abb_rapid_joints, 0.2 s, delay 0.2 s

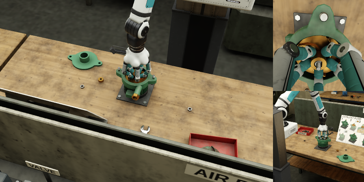R joints 25 41 115 0 23 -154, 477 -194 110, 0 0 -100, -64 77 0, 26, tips 0 -21 146, 20 -6 146, 13 17 146, -12 17 146, -20 -6 146. Torso joints 830. Base. Camera 1366 54 1090, -62 -17 -76, -27 96 1
MoveAbsJ [24.9,41.1,115.3,-0.4,23.5,-153.9], vmax, fine, tool0;
g_MoveTo 25.7;
Set_thumb [0.0,-21.0,146.0];
Set_index [20.4,-6.4,146.1];
Set_middle [12.8,16.7,146.0];
Set_ring [-11.9,16.8,146.0];
Set_little [-19.7,-6.5,146.0];
Set_torso [829.9];
Set_base [0.0,0.0,0.0];

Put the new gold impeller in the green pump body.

MoveAbsJ [24.9,41.1,115.5,-0.4,23.4,-153.9], vmax, fine, tool0;
g_MoveTo 43.1;
Set_thumb [0.0,-29.6,146.0];
Set_index [28.5,-9.8,146.2];
Set_middle [16.9,22.8,145.9];
Set_ring [-17.9,24.7,146.1];
Set_little [-27.7,-9.5,145.9];
Set_base [-0.2,0.0,0.0];
